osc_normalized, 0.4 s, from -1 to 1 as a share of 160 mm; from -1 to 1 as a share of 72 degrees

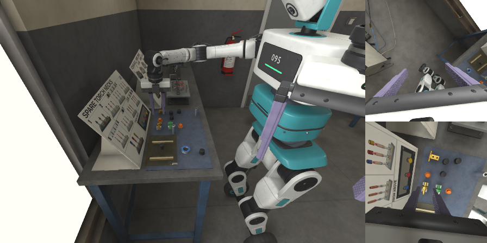R 560 -189 93, 0 0 -100, -100 2 0, 39. L 306 378 323, 0 0 -100, 76 -65 0, 128. Base. Camera 532 523 542, -11 -80 -59, -99 13 1

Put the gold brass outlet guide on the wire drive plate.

[0.021, 0.062, -0.269, -0.001, 0.004, -0.034, 0.34, 0.000, 0.000, 0.000, 0.000, 0.000, 0.000, -1.00, 0.000, 0.000, 0.000]
